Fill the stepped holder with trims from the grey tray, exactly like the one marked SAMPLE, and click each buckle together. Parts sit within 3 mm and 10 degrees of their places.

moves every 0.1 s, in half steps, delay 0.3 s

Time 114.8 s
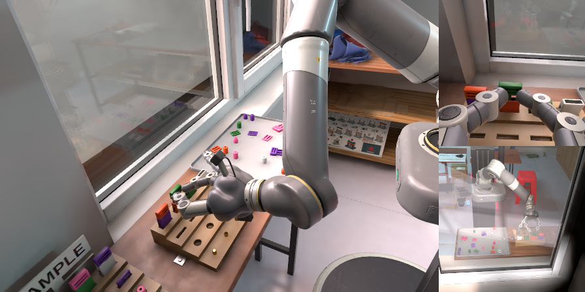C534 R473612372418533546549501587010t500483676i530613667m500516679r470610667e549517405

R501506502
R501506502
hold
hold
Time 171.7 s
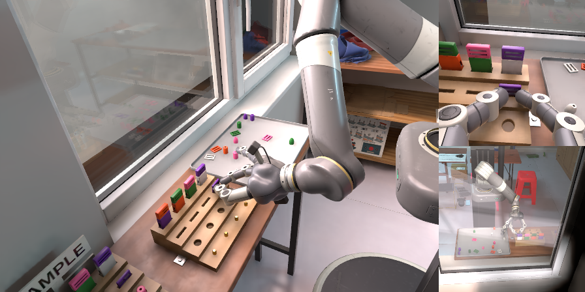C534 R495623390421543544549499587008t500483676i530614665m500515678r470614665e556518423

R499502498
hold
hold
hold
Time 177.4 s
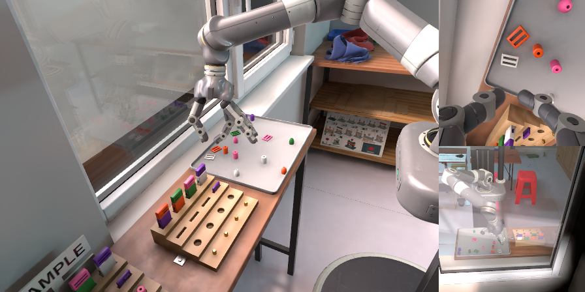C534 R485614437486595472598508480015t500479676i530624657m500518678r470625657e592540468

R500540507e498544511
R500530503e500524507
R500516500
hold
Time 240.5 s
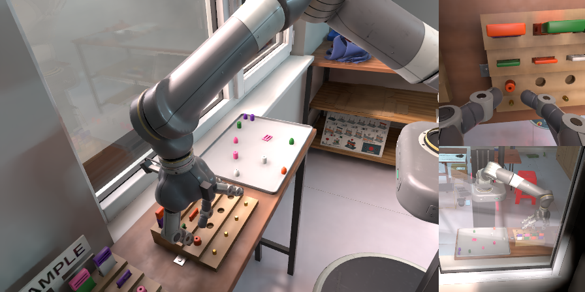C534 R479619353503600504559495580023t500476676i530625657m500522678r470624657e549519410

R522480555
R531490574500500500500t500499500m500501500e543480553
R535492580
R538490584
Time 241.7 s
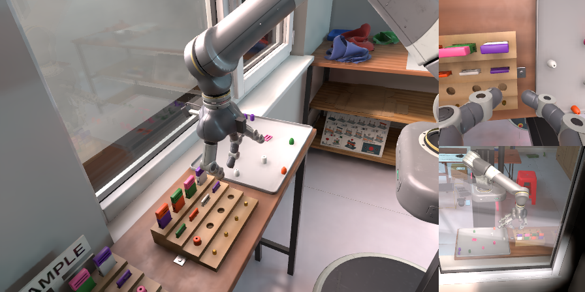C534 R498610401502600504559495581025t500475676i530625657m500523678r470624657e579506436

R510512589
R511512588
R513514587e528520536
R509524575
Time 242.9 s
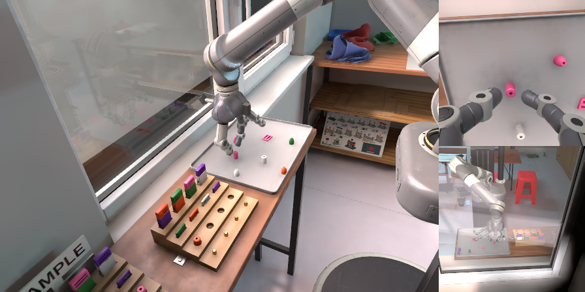C534 R502624436503600505559495580025t500475676i530625657m500523678r470624657e589516453

R505502497
R508506494
R507510495
R503514498
R502514499
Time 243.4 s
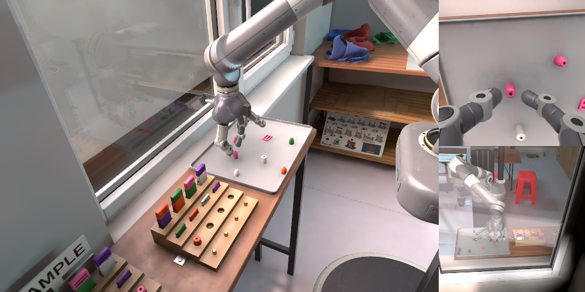C534 R503624436503600505559495580025t500475676i530625657m500523678r470624657e589516453

R500512500
R500510500
R500510500
hold
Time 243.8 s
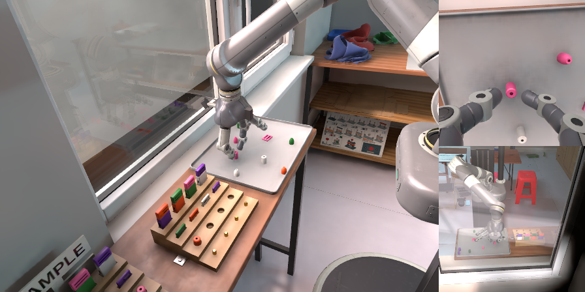C534 R504627435503600505559495580025t500475676i530625657m500523678r470624657e589517453

hold
Rt500505500m500495500
Rm500494500
Rt500505500
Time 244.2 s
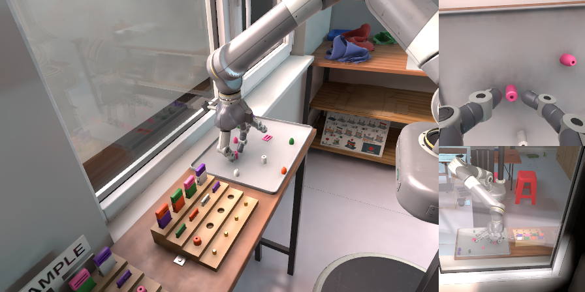C534 R504629435503600505559495580025t500475676i530625657m500523678r470624657e588517454

Rt500505500m500494500
Rt500505500m500494500
Rt500502500m500498500
Rt500501499i500498502m500497498r500499501
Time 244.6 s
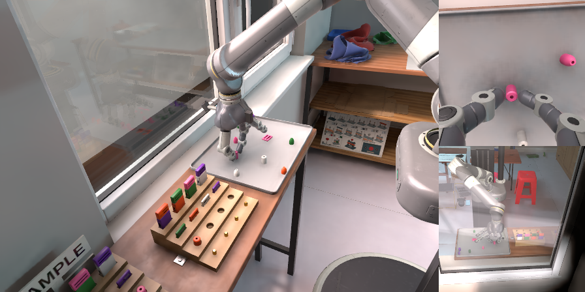C534 R504629435503600505559495580015t500479676i530625657m500518678r470624657e588517454

Rt500501499i500496503r500498502
Rr500497502
Rr500497502
Ri500497502
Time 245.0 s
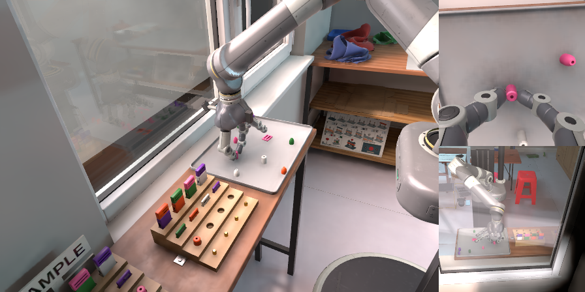C534 R504629435503600505559495580013t500480676i530624658m500516679r470624657e588517454

R500498500r500497503
R500490500
R500478500
R500464497i500499501r500500499
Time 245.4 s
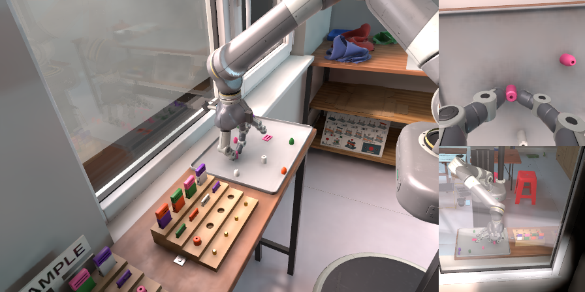C534 R504629435503600505559495580013t500480676i530619661m500516678r470621660e588517454

R502454489
R503454463e507476483
R505462435
R504470420
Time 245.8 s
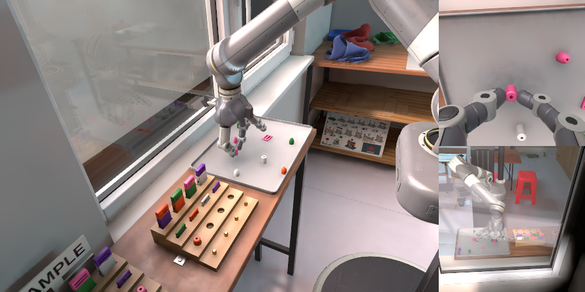C534 R504623434502600505559495580013t500480676i530618662m500516678r470618663e591513451

R505474418
R499482420
R491492418
R485502417
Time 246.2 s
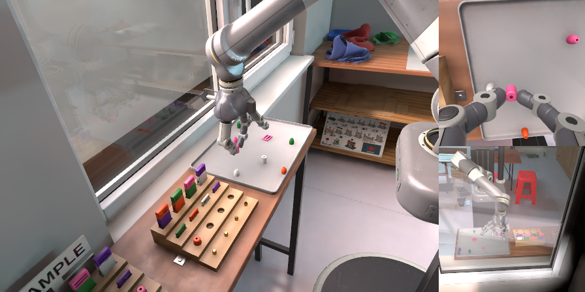C534 R505614418502600505559495580013t500480676i530618663m500516678r470615665e589507444

R482506417e455506475
R481506418
R480510424
R485522444
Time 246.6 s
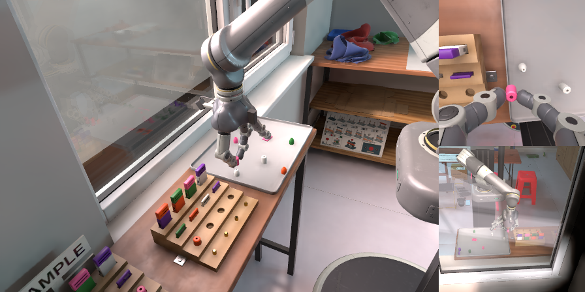C534 R502613402503600505559494580013t500480676i530618663m500516678r470615665e581506437

R492534469
R497532490
R500524497
R502512499
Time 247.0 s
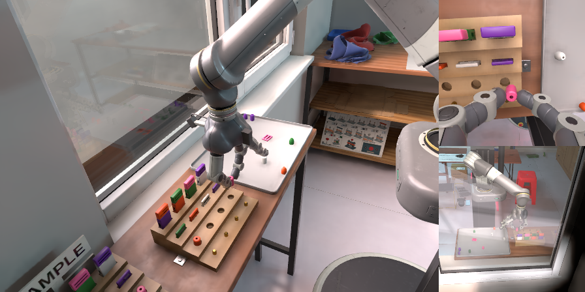C534 R499617387503600505559494580013t500480676i530618663m500516678r470615665e572508432

hold
hold
hold
R500500500
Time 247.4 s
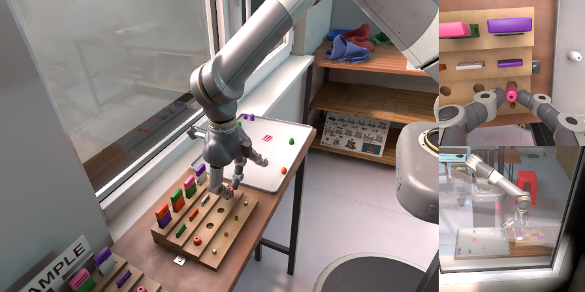C534 R498622386503600505559495580013t500480676i530618663m500516678r470615665e571510433

R498502501
R498506504
R500506503
R500506500
R500506500
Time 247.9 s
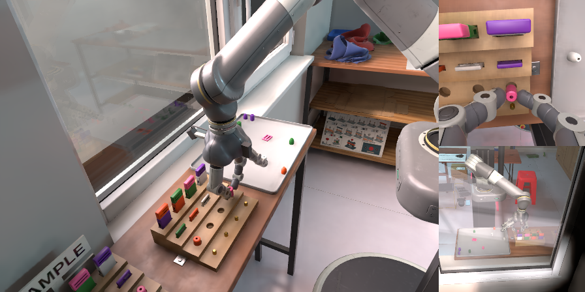C534 R498622387503600505559495580013t500480676i530618663m500516678r470615665e570510433

hold
R500504500
R500506500
hold
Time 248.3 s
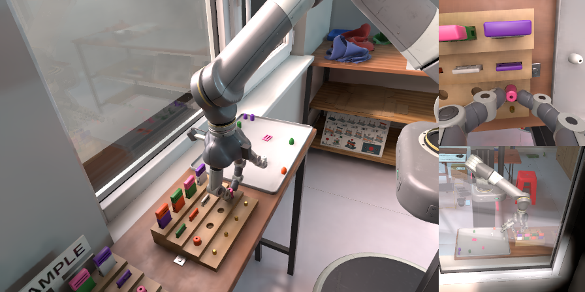C534 R498623387503600505559495580013t500480676i530618663m500516678r470615665e570510433

R500502500
R500502500t500502499m500498500
Rm500499500
hold
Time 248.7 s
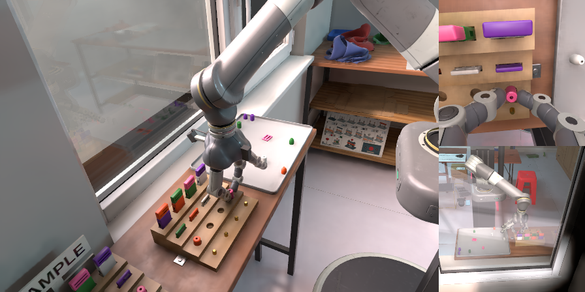C534 R498624387503600505559495580011t500481676i530618663m500515678r470615665e569511433

hold
Rt500501500m500499500r500503498
Rt500499500m500499500r500501500
Rt500498500m500502500
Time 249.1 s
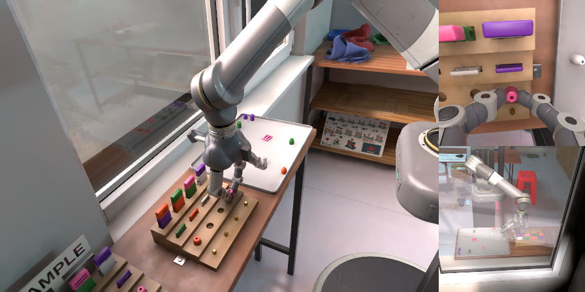C534 R498625387503600505559495580011t500481676i530618663m500515678r470615665e569511433

Rt500497500m500503500
Rt500496500m500505500r500498501
Rt500495500i500502499m500506500r500502499
Rt500497500i500504497m500504500r500507495
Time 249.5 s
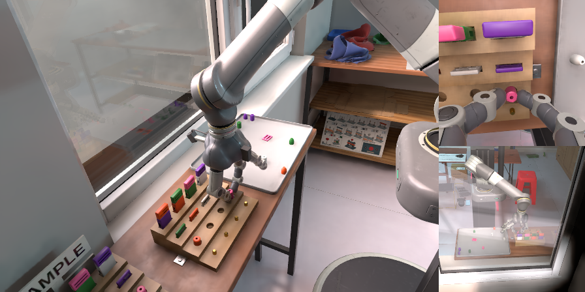C534 R498624387503600505559495580014t500480676i530618663m500517678r470615665e569511433

Rt500498500i500505496r500509493
Ri500504496r500507494
Ri500503497
R500498500i500502498
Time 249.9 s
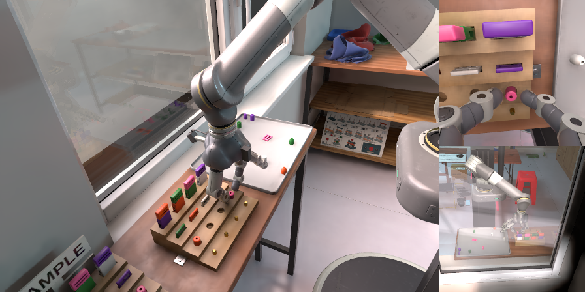C534 R498624387503600505559495580023t500476676i530621660m500522678r470620661e569511433

R502494499
R502490499r500501499
R502484499
R500478500r500501499
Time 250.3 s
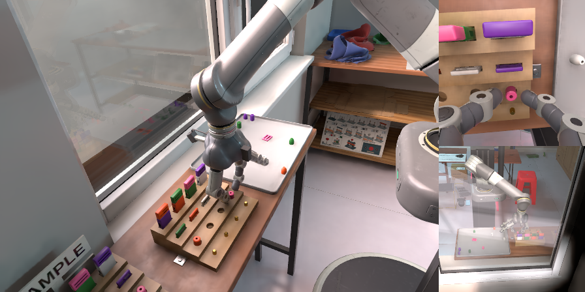C534 R498624387503600505559495580023t500475676i530624657m500522678r470624658e570511433

R500476500r500502498
R500482500
R500492500
hold
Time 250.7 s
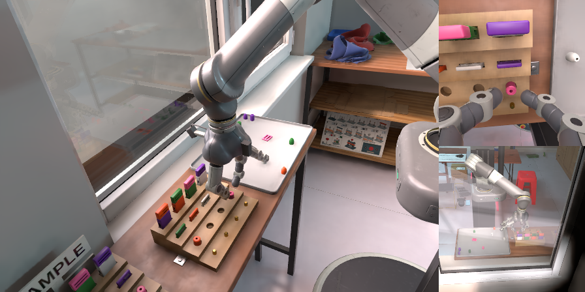C534 R498620387502600505559495580023t500475676i530624657m500522678r470623659e572508432

hold
R500482507
R503468518
R509474543
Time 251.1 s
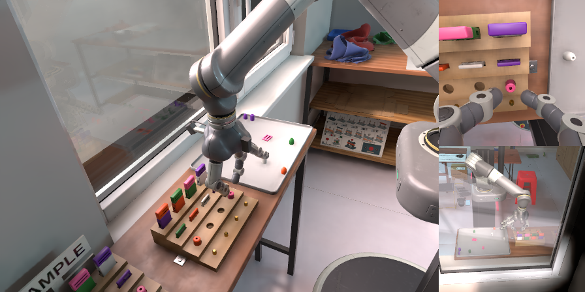C534 R498619387503600505559495580023t500475676i530624657m500522678r470623659e572508432

R512490572t500499500m500501500e536502536
R513496587
R515496590
R517496589
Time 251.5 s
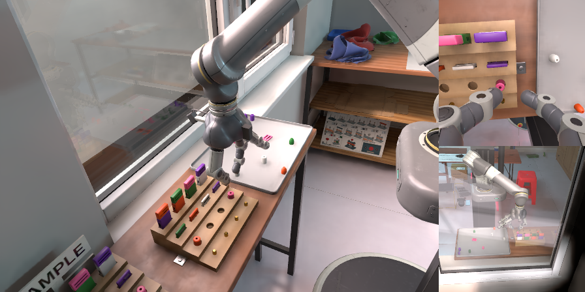C534 R500614396502600505559495580024t500475676i530624657m500522678r470623659e578506436

R518496590
R518494593
R516494592e539512534
R512498589
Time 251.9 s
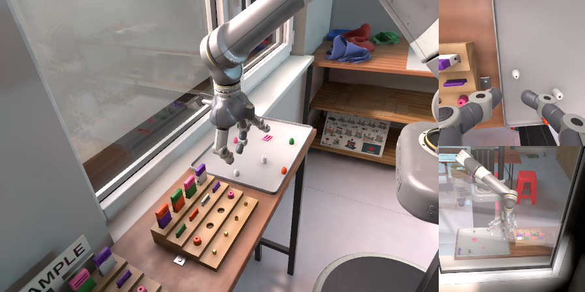C534 R504613416502600504559495581025t500475676i530624657m500523678r470623659e588506444

R508502590
R507506589
R504508588500500500500
R505506590
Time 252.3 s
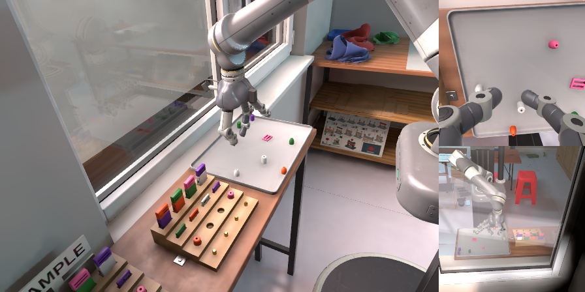C534 R507612437503600504559495581025t500475676i530624657m500523678r470623659e596510451

R506504591
R504506591e511530526
R502506592e508532529
R502508589e505530524
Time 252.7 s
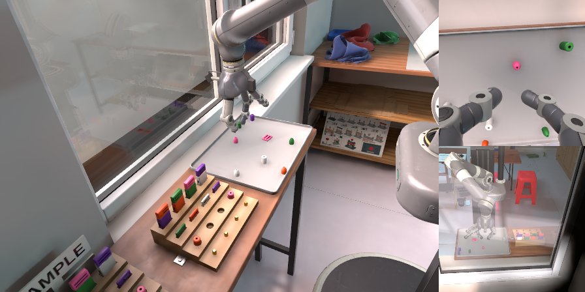C534 R508613457503600504559496581025t500475676i530624657m500523678r470623659e600514456

R503512584e501530522
R503526562e500532520
R501540539
R500540517
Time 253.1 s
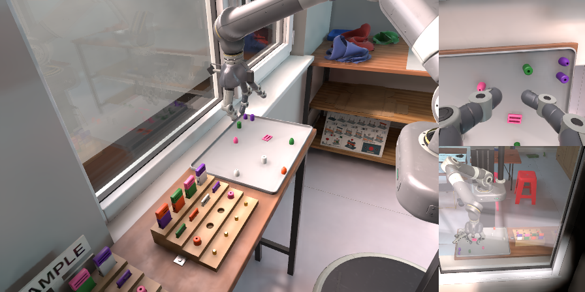C534 R509616479503600503559495581025t500475676i530624657m500523678r470623659e601522462

R500530503
R500516497
R500504500
hold
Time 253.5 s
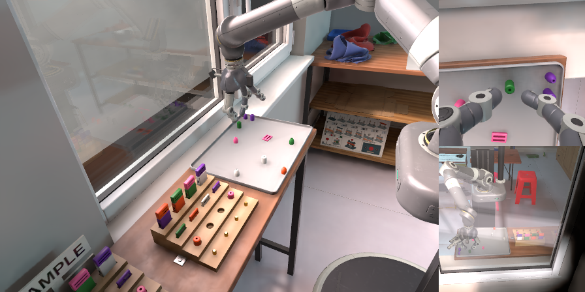C534 R509623482503600504559495581025t500475676i530624657m500523678r470623659e601527465

hold
R503504498
R504508495
R505512497
R502514499
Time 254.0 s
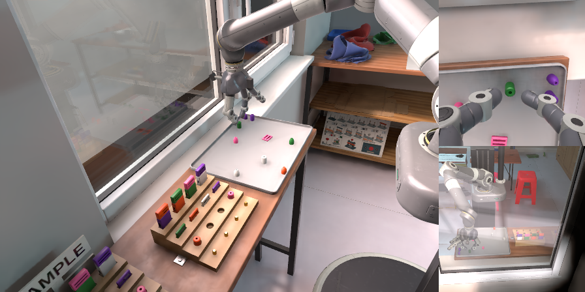C534 R509624482503600504559495581025t500475676i530624657m500523678r470623659e601527465

R500514500
R500514500
R500510500
R500508500
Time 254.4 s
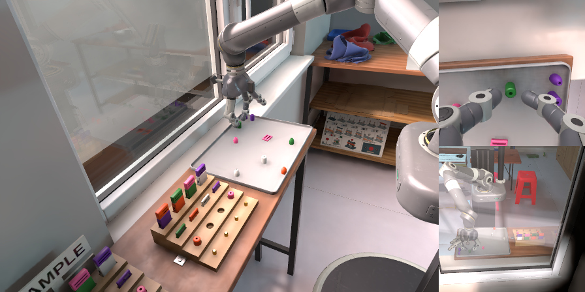C534 R510627481503600504559495581025t500475676i530624657m500523678r470623659e601528466

hold
hold
Rt500504500m500495500r500502498
Rt500505500
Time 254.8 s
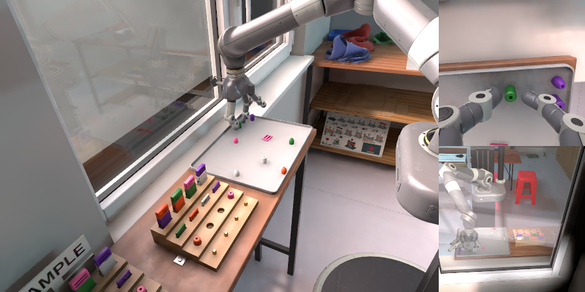C534 R510629482503600504559495581025t500475676i530624657m500523678r470623659e601529466

Rm500495500
Rt500505500m500494500
Rt500505500m500494500
Rt500505500m500494500
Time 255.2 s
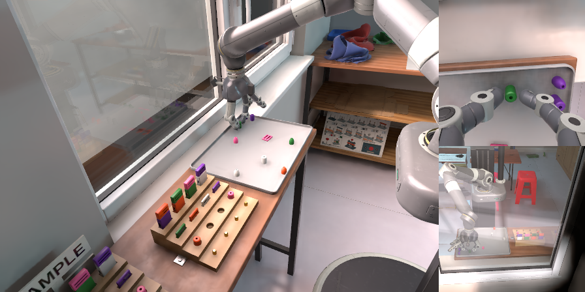C534 R510629482503600504559495581017t500478676i530624657m500519678r470622659e601529466

Rt500501499i500499501m500497498r500502498
Ri500497503m500497498r500501499
Ri500496504r500500499
Ri500495504m500498499r500500499
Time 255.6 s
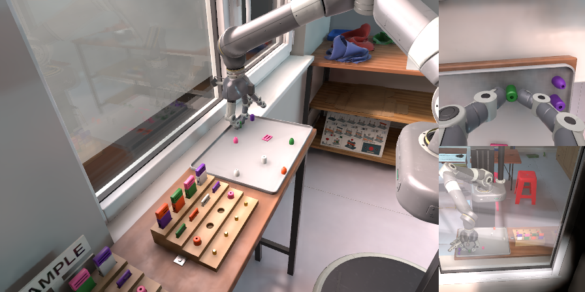C534 R510629481503600504559495581012t500481676i530624657m500516679r470622660e601529466

hold
hold
R500488500
R499474498i500499501r500504496
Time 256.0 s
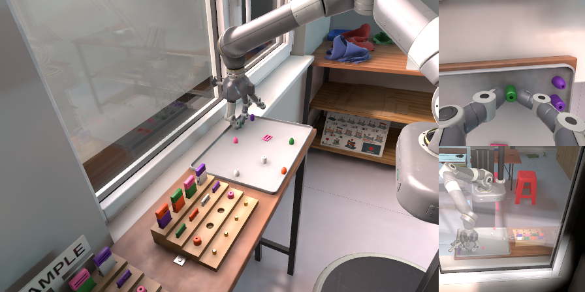C534 R510629482503600504559495581013t500480676i530619662m500516678r470617664e601529466

R497460492
R499452481
R498460452
R499474427500502497500e498470480
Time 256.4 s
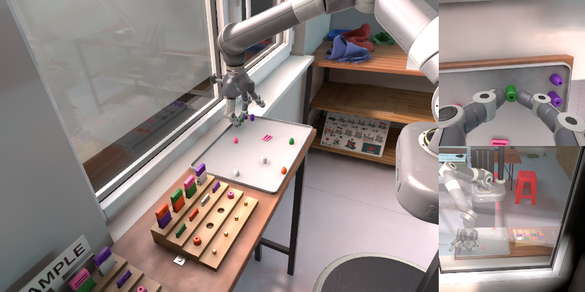C534 R509624481502600504559495581013t500480675i530618663m500516678r470615665e601526465

R499482412
R499486410
R498486408
R494486406
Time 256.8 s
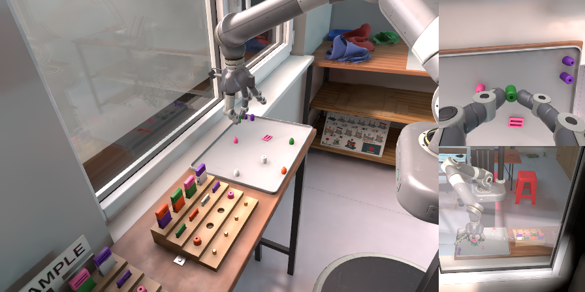C534 R509617466503600505560494580013t500480675i530617663m500516678r470615665e601519460

R494486406
R496486409e485478476
R498484411
R496484412
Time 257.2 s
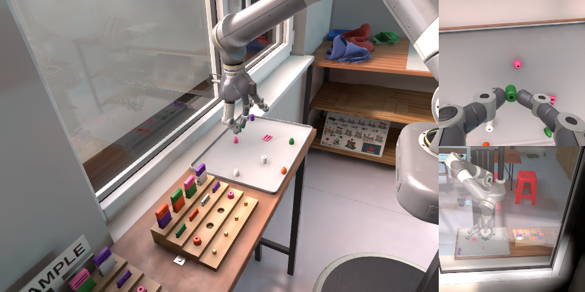C534 R508614443503600505560494580013t500480675i530617663m500516678r470615665e598511453

R494486409
R491490408
R483496411
R476504411e454502474
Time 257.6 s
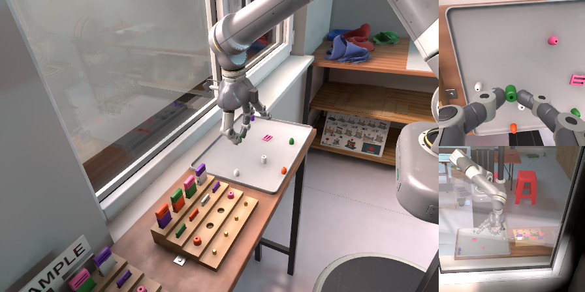C534 R507611425503600505560494580013t500480675i530617663m500516678r470615665e593506446

R470510411e447510474
R469510409e443510469
R470510411
R471510412
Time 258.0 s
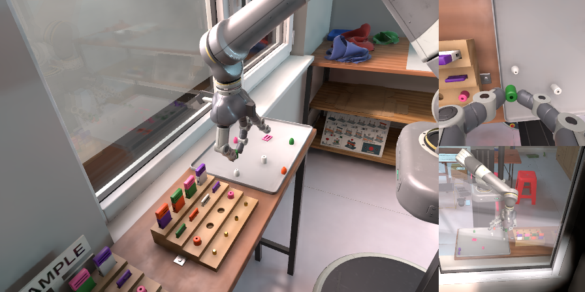C534 R502611405504600505560494580013t500480675i530617663m500516678r470615665e583506439

R473510414
R475512420
R480524438
R486534461
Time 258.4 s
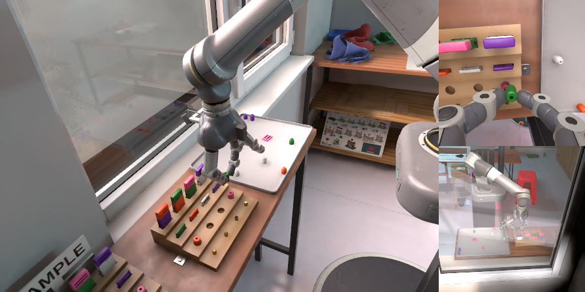C534 R495614385504600505560494580013t500480675i530617663m500516678r470615665e570508430

R493532483
R499526498
R503516500
hold
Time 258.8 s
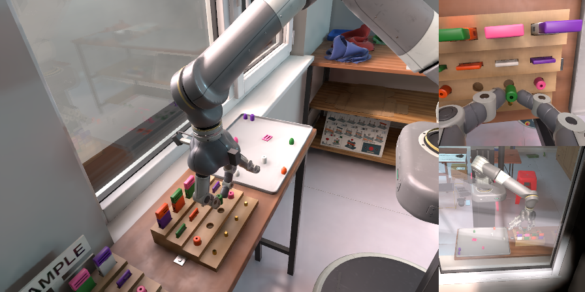C534 R491620376504600505560494580013t500480675i530617663m500516678r470615665e562512425

hold
hold
hold
hold
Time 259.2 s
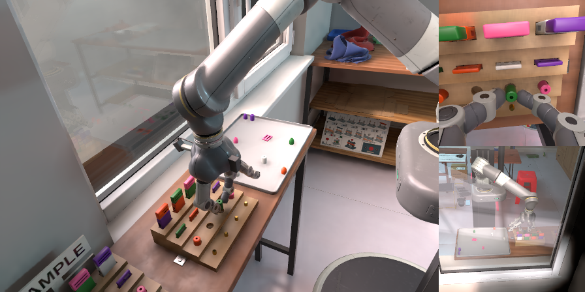C534 R492622376504600504560494580013t500480675i530617663m500516678r470615665e562513426

R500502500
R502502499
R502504499
R502504499
R502504499
R500504500
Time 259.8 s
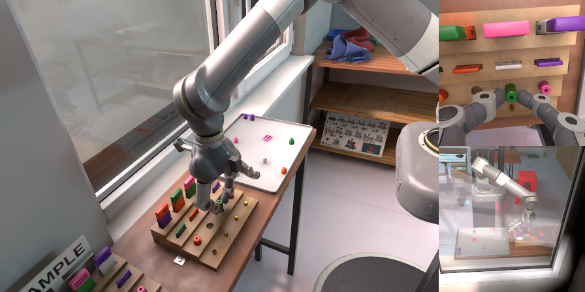C534 R492623376504600504560494580013t500480675i530617663m500516678r470615665e562513426

R500504500
R500504500
hold
R500502500
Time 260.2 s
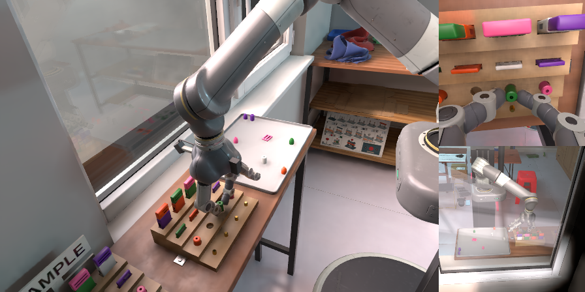C534 R492624375504600504560494580013t500480675i530617663m500516678r470615665e561513426

hold
hold
hold
Rt500501500m500499500r500503498
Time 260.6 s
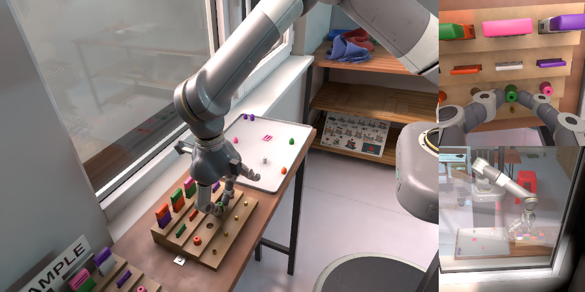C534 R492624375504600504560494580013t500480675i530617663m500516678r470615665e561513426

Rt500499500m500499500r500501500
Rt500498500m500502500
Rt500497500m500503500
Rt500496500m500505500r500498501
Rt500497500i500502498m500505500r500502499
Ri500505496r500506495
